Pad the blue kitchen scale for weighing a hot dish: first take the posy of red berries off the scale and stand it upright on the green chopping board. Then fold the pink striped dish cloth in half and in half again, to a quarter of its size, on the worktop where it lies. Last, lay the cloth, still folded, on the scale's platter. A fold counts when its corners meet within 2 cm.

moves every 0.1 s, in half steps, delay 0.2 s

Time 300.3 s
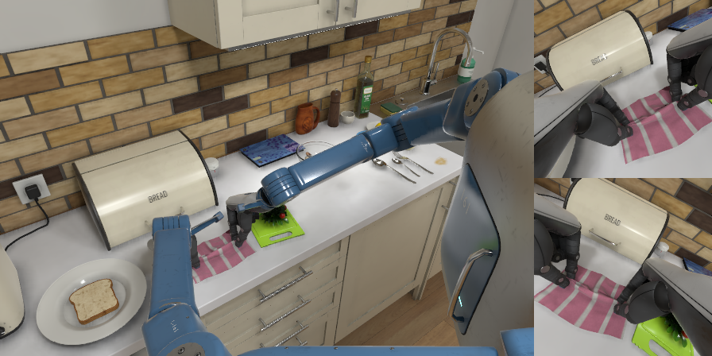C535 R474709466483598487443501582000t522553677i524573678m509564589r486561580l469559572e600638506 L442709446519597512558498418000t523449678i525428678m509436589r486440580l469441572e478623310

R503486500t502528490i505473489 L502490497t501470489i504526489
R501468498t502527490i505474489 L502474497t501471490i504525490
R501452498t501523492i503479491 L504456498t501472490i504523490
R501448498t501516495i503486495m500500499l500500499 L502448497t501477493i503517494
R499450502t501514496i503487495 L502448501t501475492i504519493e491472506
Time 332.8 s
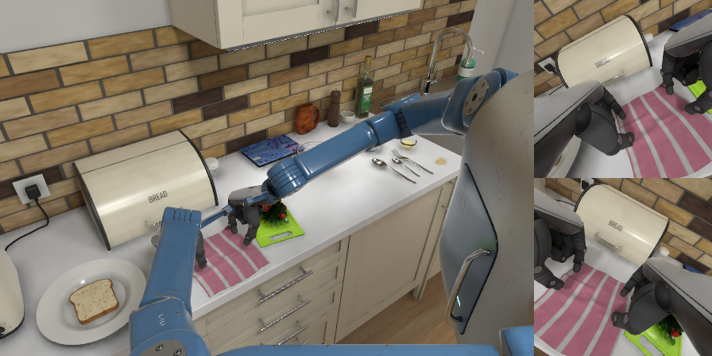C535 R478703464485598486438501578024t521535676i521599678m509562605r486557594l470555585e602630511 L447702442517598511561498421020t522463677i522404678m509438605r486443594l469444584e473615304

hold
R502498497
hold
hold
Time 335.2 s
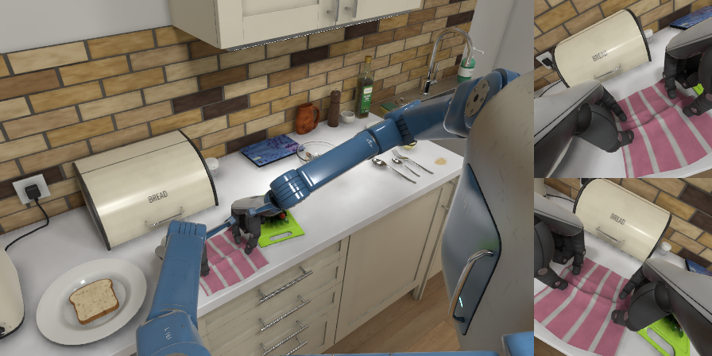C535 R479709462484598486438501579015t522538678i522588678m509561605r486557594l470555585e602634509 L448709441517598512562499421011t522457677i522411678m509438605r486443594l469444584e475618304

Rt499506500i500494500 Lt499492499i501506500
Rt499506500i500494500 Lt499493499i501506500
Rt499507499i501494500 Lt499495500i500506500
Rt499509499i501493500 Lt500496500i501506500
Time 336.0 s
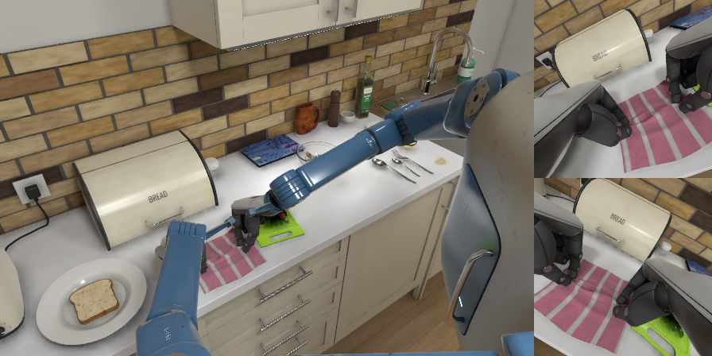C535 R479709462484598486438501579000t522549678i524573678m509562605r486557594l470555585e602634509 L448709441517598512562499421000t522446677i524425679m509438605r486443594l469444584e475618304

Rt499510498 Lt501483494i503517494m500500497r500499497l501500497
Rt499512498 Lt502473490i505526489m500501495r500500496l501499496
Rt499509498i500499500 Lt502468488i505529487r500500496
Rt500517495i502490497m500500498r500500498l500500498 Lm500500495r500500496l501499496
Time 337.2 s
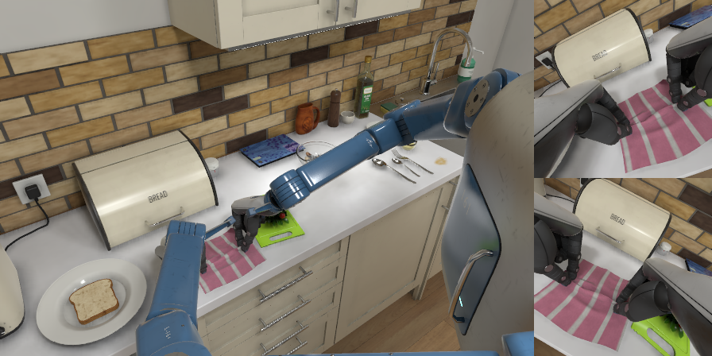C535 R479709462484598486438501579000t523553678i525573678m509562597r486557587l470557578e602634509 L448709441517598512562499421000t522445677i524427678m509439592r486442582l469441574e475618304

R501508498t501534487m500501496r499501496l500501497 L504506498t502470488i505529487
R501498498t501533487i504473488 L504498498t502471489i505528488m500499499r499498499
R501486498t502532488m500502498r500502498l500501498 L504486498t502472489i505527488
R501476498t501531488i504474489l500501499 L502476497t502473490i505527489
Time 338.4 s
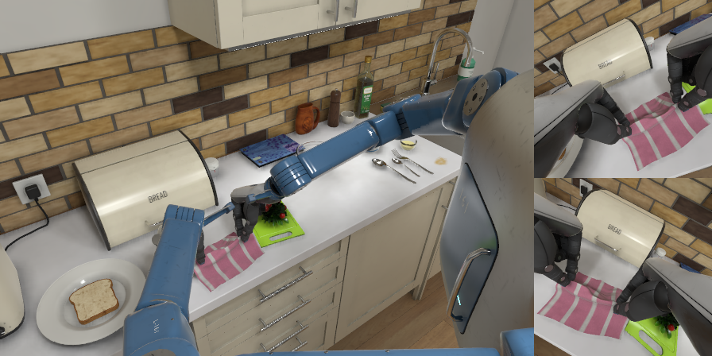C535 R479697461484598486439502579000t522553679i524572678m509564589r485561579l469560572e602629511 L448697440517598512562498422000t520446678i524430678m509436589r485439579l469440572e472611301

R503452492497498498500t501526491i504478492 L505450493497500498500t503476492i504520492e493468507
R503470495t501528490i504476491 L503470495t503474491i504521491
R502488497t501526491i503479492 L502486497t503474490i501521490
Rt500524492i500481493
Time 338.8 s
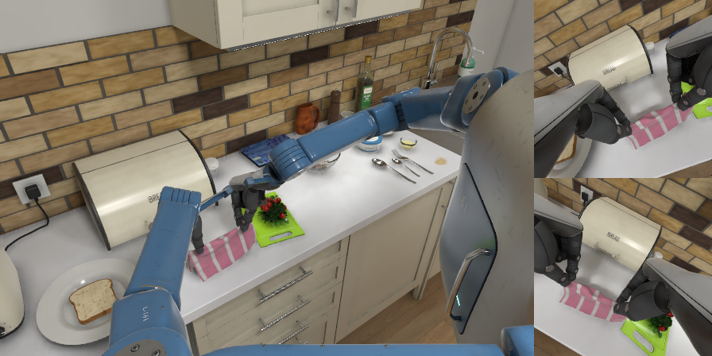C535 R480686460486598483438504579000t522553679i524573678m509564589r485561579l469560572e600624514 L449686439519598509562495422000t521443677i527432677m509436589r485439579l469440572e469605300

Rt501518495i501487496
Lt505489497i501506498m500500501r500500501
L502498497t505488497m500501504r500501503l501501502
Lt505489497m500501505r500502504l501502503
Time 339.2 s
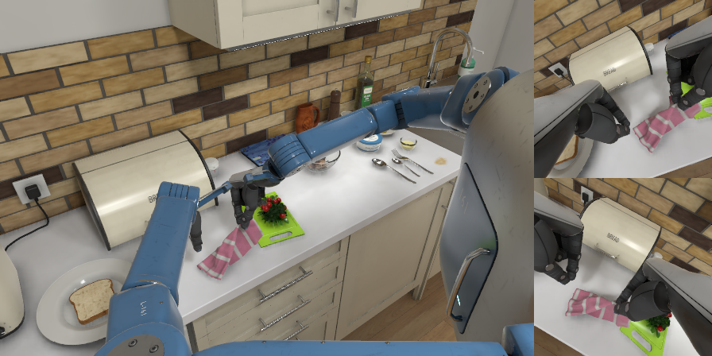C535 R480685460486598483438505578000t521554678i524573678m509564589r485561579l469560572e600624514 L449685439519598509561495421000t517443677i524430678m509436589r485439579l469440572e469604300

Lt505492498i501504499m500501505r500502504l501502504
Lt504496499i501501500m500501504r500501504l501501504
Lt503498499i500499500m500501505r500501504l501501504
Lt503499499i500499500m500501506r500501505l501501505
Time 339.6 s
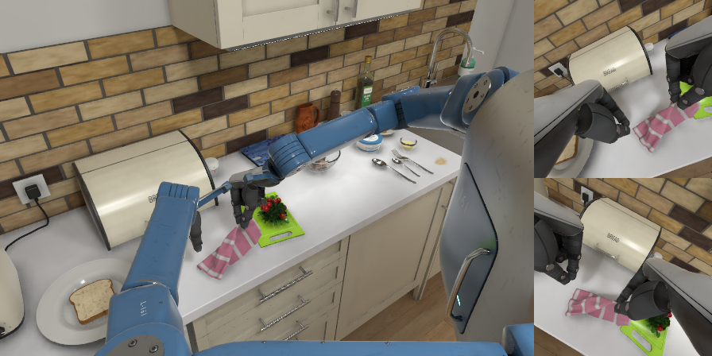C535 R480685460486598483438505578000t521555678i523575679m509564589r485561579l469560572e600624514 L449685439519598509561495421000t518443677i524427678m509437594r486441584l469442576e469604300

Li500498500m500500506r500501505l501501504
Lt503497499m500500505r500501504l500501503
Lr500501503l500500502
hold
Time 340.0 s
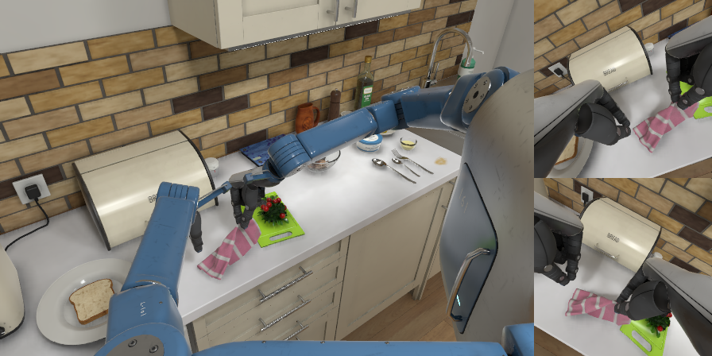C535 R480685460486598483438505578000t521555678i523575679m509564589r485561579l469560572e600624514 L449685439519598509561495421000t518446677i525429678m509439601r486442590l470444582e469604300

Lr500500501
hold
hold
hold
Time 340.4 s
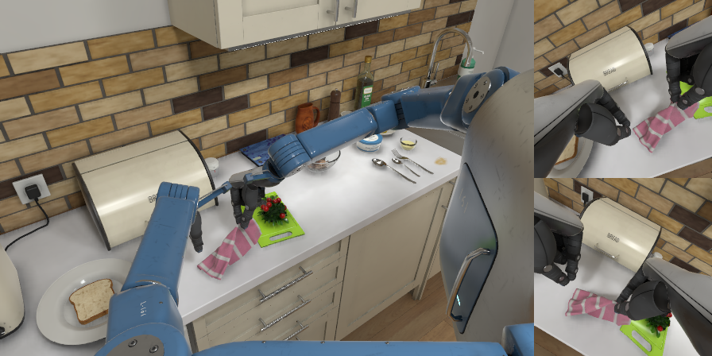C535 R480685460486598483438505578000t521555678i523575679m509564589r485561579l469560572e600624514 L449685439519598509561495421000t518446677i525430678m509439604r486443593l470444584e469604300

hold
Li499495501
hold
Lt502497499
Li500495501
hold
Lt502496499
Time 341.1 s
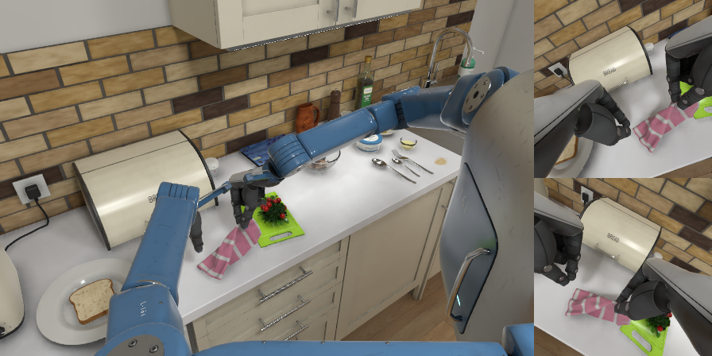C535 R480685460486598483438505578000t521555678i523575679m509564589r485561579l469560572e600624514 L449685439519598509561495421000t518446677i525430677m509439604r486443593l470444584e469604300

Lr500500499
Lm500500499
Ll501500499
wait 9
Lt502497498
hold
Lt502496499r500500499
Lt502495499i500496501m500500498r500499498l500500499
L501502498498506499500t502499499i500491501m500500499r500499499
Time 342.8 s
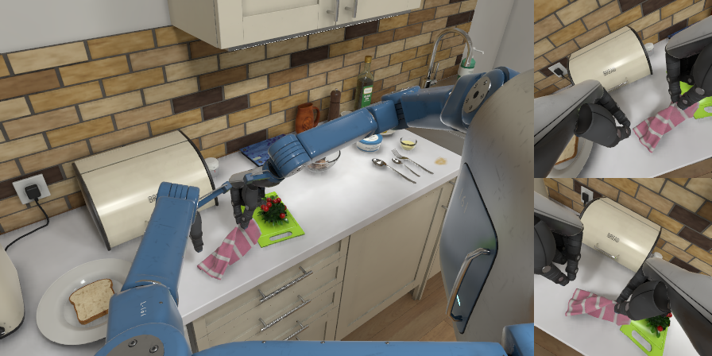C535 R480685460486598483438505578000t521555678i523575679m509564589r485561579l469560572e600624514 L449685439519598509561495421000t518447676i525430677m509439603r486443592l470444583e469604300

L501508498496514499500t502511500i498479504m500500501r500500501l500500501
L500514500492524501500t501521500i498474501m499500503r500500503l500500502
L502518501490532500500t500519500i497479499
L500520503488536499500i498490498
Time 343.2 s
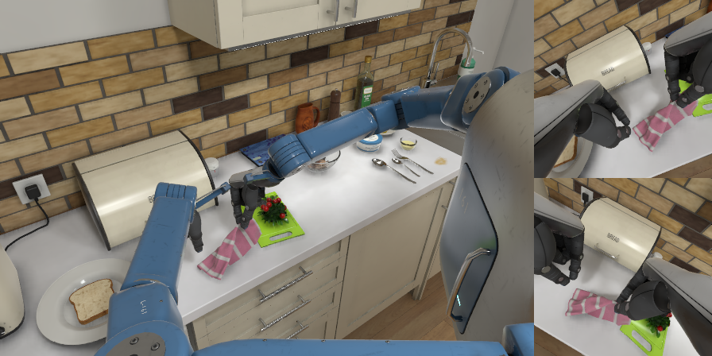C535 R480685460486598483438505578000t521555678i523575679m509564589r485561579l469560572e600624514 L449686439520598506558493419000t520448676i525420680m509439603r486443591l470444582e469604301

L500520503488536499500t501503500m500500501
L503520502487536501500t501500501l501501501
L504520501489534502500
L504516501492528501500t500499500e518508551
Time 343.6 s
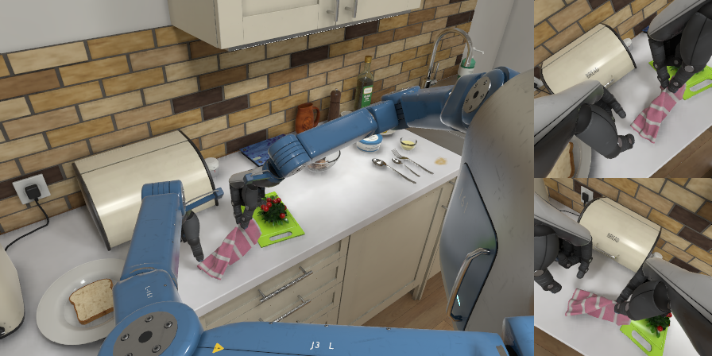C535 R480685460486598483438505578000t521555678i523575679m509564589r485561579l469560572e600624514 L448690439521598493537486408026t520467676i522400679m508438605r486442593l470444584e471605309

L504514501494518501500t500499500i499500500
L504516498497510500500
L507520497t500499500
L507524497
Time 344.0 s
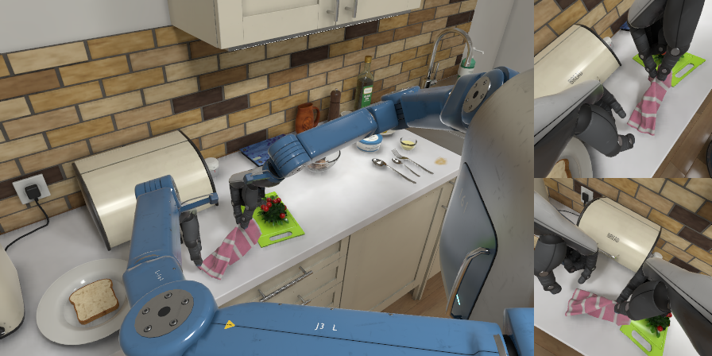C535 R480685460486598483438505578000t521555678i523575679m509564589r485561579l469560572e600624514 L449694439518597483518480404025t521466676i522400679m509439606r486443594l470445585e474606317

L510524500
L510524500
L510522500
L510522500e514530515
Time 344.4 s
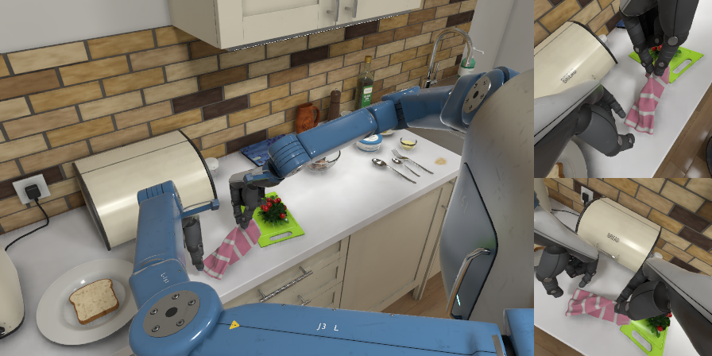C535 R480685460486598483438505578000t521555678i523575679m509564589r485561579l469560572e600624514 L450700439518597482517479404025t521465676i522400679m509439606r486443594l470445585e476610319

L508520499e515532513
L507516497e514526512
L502512497i500501500e511514512
L502510497e510516517
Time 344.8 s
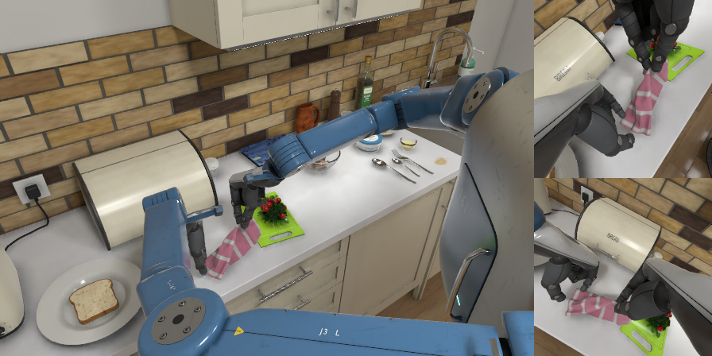C535 R480685460486598483438505578000t521555678i523575679m509564589r485561579l469560572e600624514 L451705440518597482517479404025t521465676i522400679m509439606r486443594l470445585e477614319

L501510498i500502499e511512515
hold
L502504497i499501500
hold
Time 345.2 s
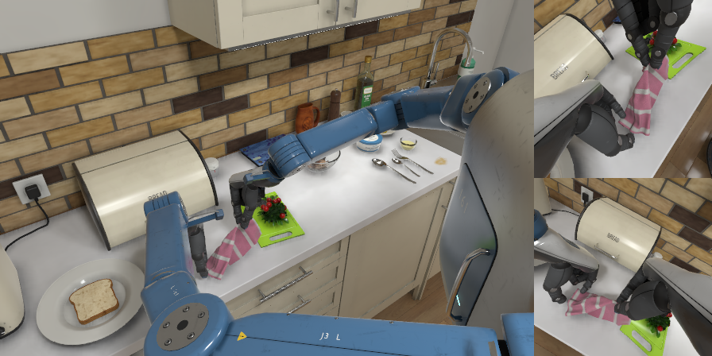C535 R480685460486598483438505578000t521555678i523575679m509564589r485561579l469560572e600624514 L451707440518597482517479404024t521465676i522401678m509439606r486443594l470445585e478617320

Li499500500
Lt500499500i499501500
R498498496502500501500 L497502493
R487498494503500502500 L488502489
R479500492507500505500 L478502487
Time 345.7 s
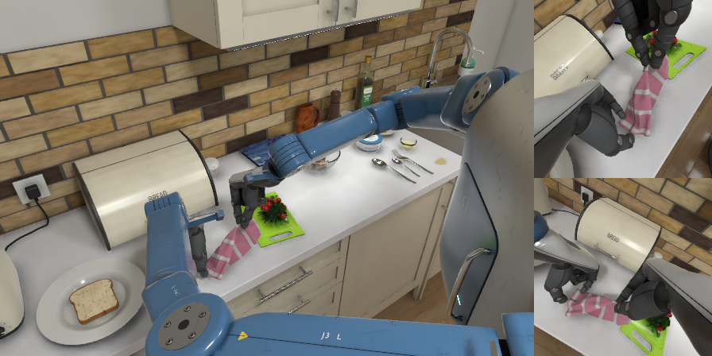C535 R480685460486598483438505578000t521555678i523575679m509564589r485561579l469560572e600624514 L451707440518597483517480403022t521465676i521404678m509439605r486443594l470445585e479617320

R474500492508500506500 L473502486i499499500
R477504491508500506500t502517494i503484494 L474502489i499498500
R484510489508500506500 L474502489i499497501
R494518484508500506500t502516495i503485495 L478502489
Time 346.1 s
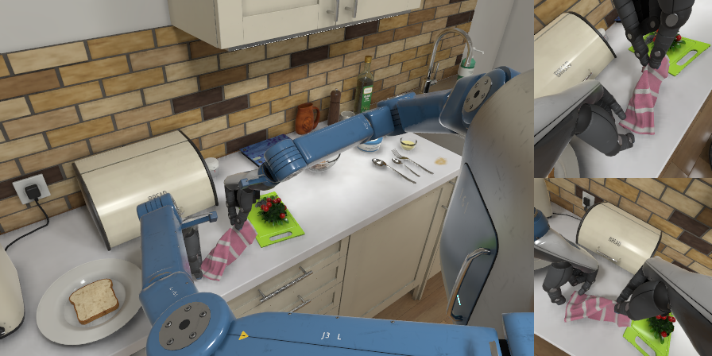C535 R475685459484598487438500578000t521555678i523575679m509564589r485561579l469560572e597628512 L447707439518597483517480403021t521464676i521405677m509439605r486443594l470445585e479617320

R508526479507500507500t501517495i502484495 Li499496501
R519528477507502507500i502485495
R524532476507502505500i502485495 Li499496501
R523530477505500503500
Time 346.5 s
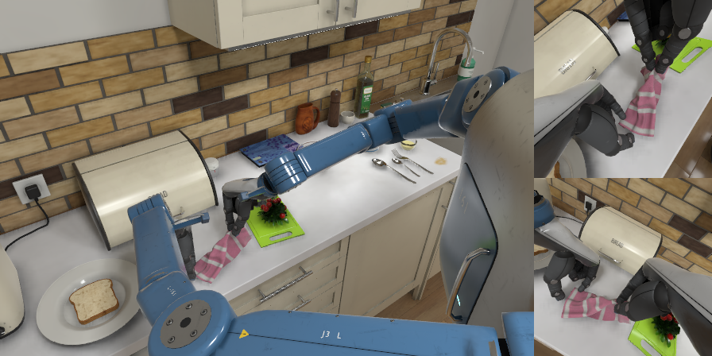C535 R474690457480598492438494578000t521554678i524573678m509564589r485561579l469560572e595633509 L443707438518597483517480403021t521464676i521405678m509439605r486443594l470445585e479617322

R522530479505500503500 Li499496501
R521528481i502486495 L501504496i499496500
R522530479503500502500e506514492 Li499495500
R518528481
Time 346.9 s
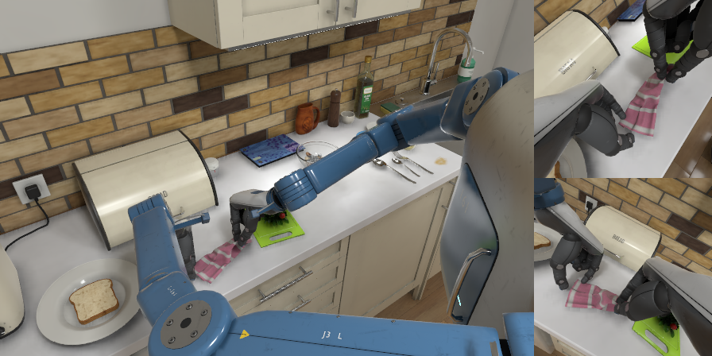C535 R478696453477597495439489578000t521554678i524573678m509564589r485561579l469560572e598637507 L443707438518597483517480403022t521464676i521404678m509439605r486443594l470445585e479617321

R518528481503500502500t502517495 Li499495501
R518528481 L502502494
R520528482502500501500
R518522485502500501500 Li498495501
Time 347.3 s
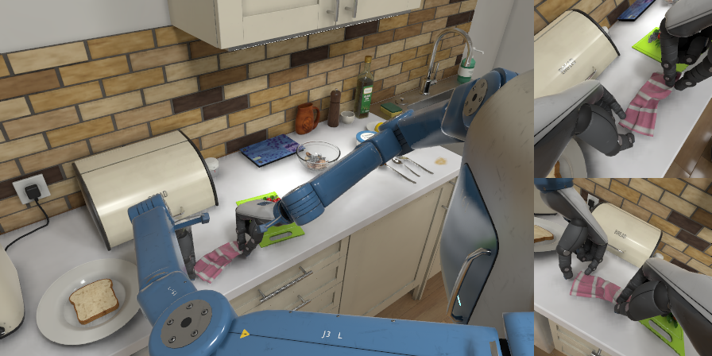C535 R482702450476597497439487578000t521555678i523574679m509564589r485561579l469560572e599640505 L443707438518597483517480403022t521464676i522404678m509438606r486443594l470445585e479617322

R511512491
hold
Li499495501
hold
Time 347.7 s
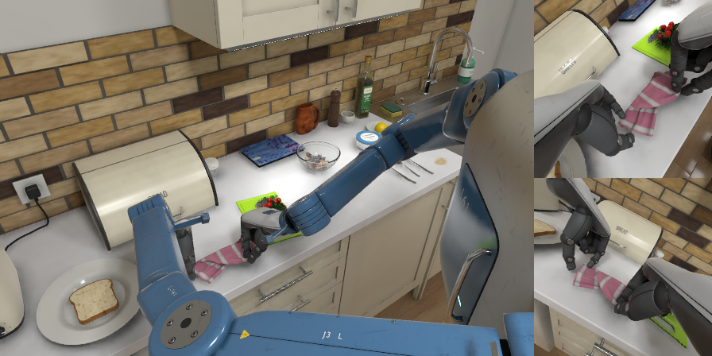C535 R484706448475597498439486578000t521555678i523574679m509564589r485561579l469560572e601643503 L443707438518597483517480403022t521464676i521403678m509438606r486443594l470445585e479617321

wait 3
R500498497
hold
hold
Li499494501
hold
hold
Rt501511496i501492497m500499503r500499502l501499502
Rt501496498i499508500m500498509r500499505l502497506
Rt501484499i499512499m500500510r500499508l501498507
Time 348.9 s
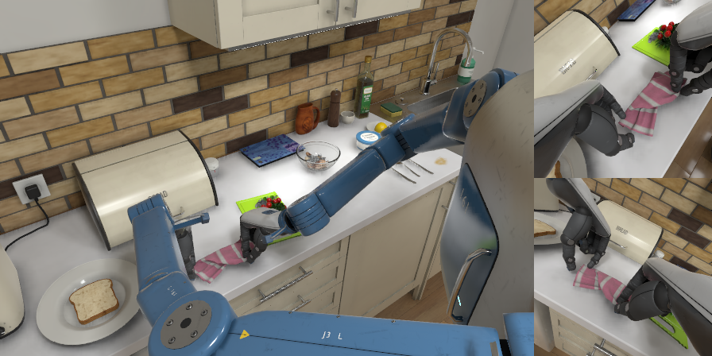C535 R484706447475597498439486578000t521555678i523574679m509564589r485561579l469560572e601643503 L443707438518597483517480403022t521464676i522403678m509438606r486443594l470445585e479617321

Rt501481499i498523501m500499511r500497511l501498509
Ri499518500m500500507r500498508
Ri499510500m500499505r500498505l501498504
Rr500500502l500499502
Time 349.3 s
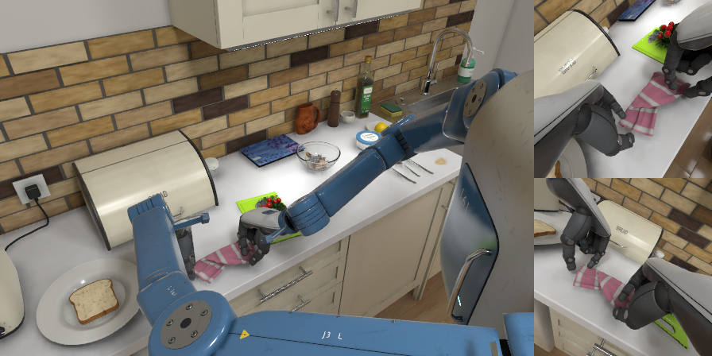C535 R484706447475597498439486578012t522541677i522588678m509562600r486558589l470557580e601643503 L443707438518597483517480403022t521464676i522403678m509438606r486443594l470445585e479617321

Rl500500501 Li498494501
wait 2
R502496497
hold
R502496497 Li499495500
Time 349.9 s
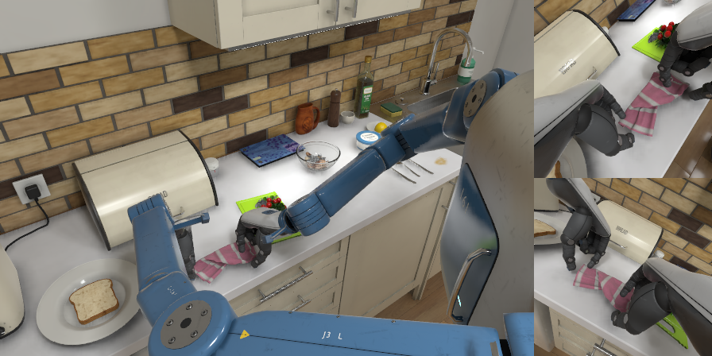C535 R484706447475597498439486578023t522535676i522597678m509561605r486557594l470555585e601643503 L443707438518597483517480403022t521464676i521403678m509438606r486443594l470445585e479617321

R502496497
R502488497
R502476497
R502466497
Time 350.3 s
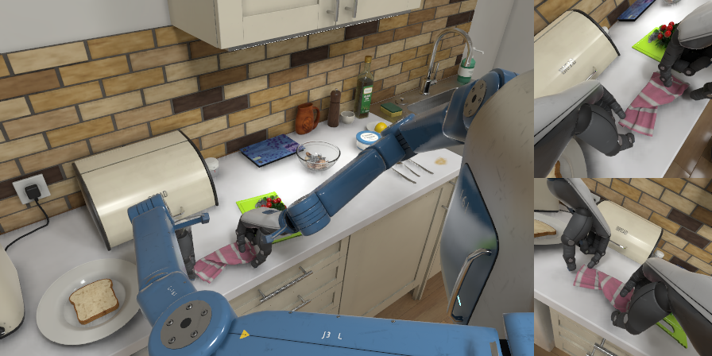C535 R484706447475597498439486578023t522535676i522597678m509561605r486557594l470555585e601643503 L443707438518597483517480403023t521464676i521402678m509438606r486443594l470445585e479617321

R502466497
R502472501500496497500 Li499496501
R499480509497494493500e493472520
R495486518494486488500
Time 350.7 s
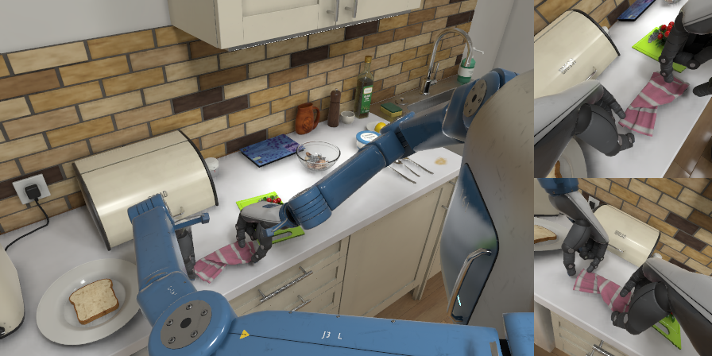C535 R485700447475597498439486578023t522535676i522597678m509561605r486557594l470555585e601642504 L443707438518597483517480403023t521464676i521402678m509438606r486443594l470445585e479617321

R491490523490478483500 Li499496501
R488494531488474479500
R487496532486472478500
R487496532486472478500 Li499496501
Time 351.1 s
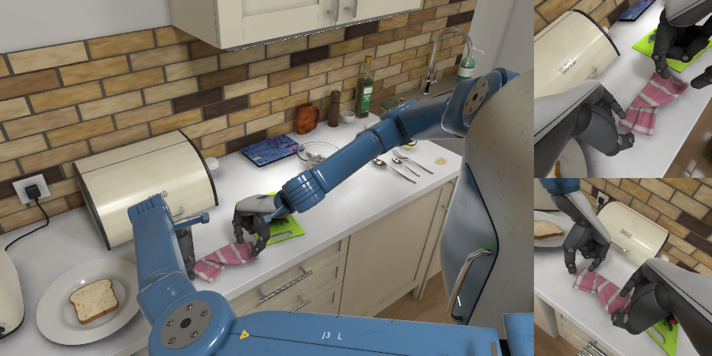C535 R484698451485598491430496571023t522535676i522597678m509561605r486557594l470555585e600634509 L443707438518597483517480403022t521464676i521403678m509438606r486443594l470445585e479617321

R487496532486472478500
R489498529488476482500
R491502523489480485500
R492510519493488493500
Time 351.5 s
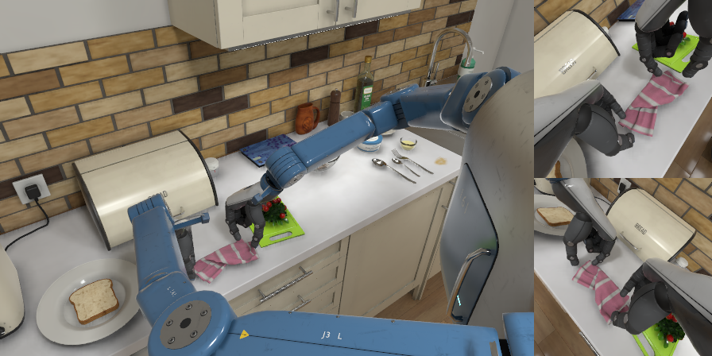C535 R482699457504598481418514556023t522535676i522597678m509561605r486557594l470555585e599623514 L443707438518597483517480403022t521464676i521403678m509439605r486443594l470445585e479617321

R493516517
R494522513500500500500
R495522511
R497518505
